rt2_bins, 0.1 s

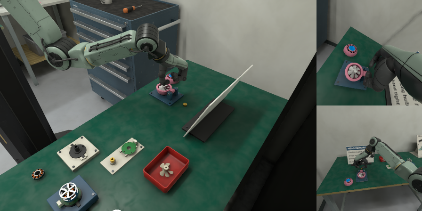R 677 47 79, 0 0 -100, 76 65 0, 8, tips 22 37 129, 24 76 131, 8 53 89, -13 48 79. Base. Camera 711 -661 569, -9 75 -66, 99 13 1

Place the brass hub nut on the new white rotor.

0 141 120 126 128 128 135 238 128 128 128 128 128 128 128 128 128 128 128 128 128 128 128
